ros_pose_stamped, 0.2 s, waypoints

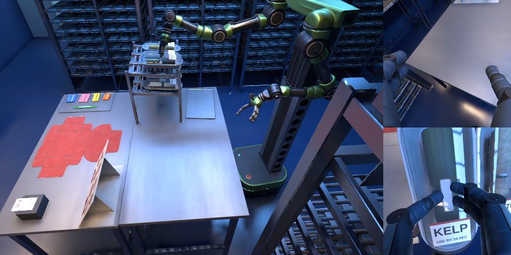R 837 -224 549, 26 -16 -95, -15 -98 13, 10, tips 0 -14 144, 12 13 146, -12 13 146. L 381 248 324, 73 46 -51, 32 -88 -34, 116, tips 0 68 146, 12 -66 147, -12 -66 147. Base. Camera 912 1271 1289, -13 -71 -69, -98 19 0
right_pose: {position: {x: 0.8370, y: -0.2241, z: 0.5494}, orientation: {x: 0.986, y: -0.065, z: 0.135, w: 0.074}}
right_gripper: {position: 0.0097}
right_thumb: {thumb_x: 0.0000, thumb_y: -0.0138, thumb_z: 0.1439}
right_index: {index_x: 0.0115, index_y: 0.0130, index_z: 0.1462}
right_middle: {middle_x: -0.0115, middle_y: 0.0131, middle_z: 0.1460}
left_pose: {position: {x: 0.3812, y: 0.2477, z: 0.3236}, orientation: {x: -0.865, y: -0.066, z: -0.440, w: 0.231}}
left_gripper: {position: 0.1165}
left_thumb: {thumb_x: 0.0000, thumb_y: 0.0676, thumb_z: 0.1459}
left_index: {index_x: 0.0115, index_y: -0.0657, index_z: 0.1466}
left_middle: {middle_x: -0.0115, middle_y: -0.0663, middle_z: 0.1470}
base: {forward: 0.0000, left: 0.0000, turn_left: 0.000}

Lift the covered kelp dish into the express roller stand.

right_pose: {position: {x: 0.8473, y: -0.2275, z: 0.5238}, orientation: {x: 0.985, y: -0.065, z: 0.141, w: 0.073}}
right_gripper: {position: 0.0000}
right_thumb: {thumb_x: 0.0000, thumb_y: 0.0104, thumb_z: 0.1318}
right_index: {index_x: 0.0115, index_y: -0.0089, index_z: 0.1353}
right_middle: {middle_x: -0.0115, middle_y: -0.0083, middle_z: 0.1360}
left_pose: {position: {x: 0.3804, y: 0.2478, z: 0.3239}, orientation: {x: -0.865, y: -0.066, z: -0.440, w: 0.231}}
left_gripper: {position: 0.1164}
left_thumb: {thumb_x: 0.0000, thumb_y: 0.0670, thumb_z: 0.1459}
left_index: {index_x: 0.0115, index_y: -0.0657, index_z: 0.1464}
left_middle: {middle_x: -0.0115, middle_y: -0.0663, middle_z: 0.1471}
base: {forward: 0.0002, left: 0.0002, turn_left: 0.000}
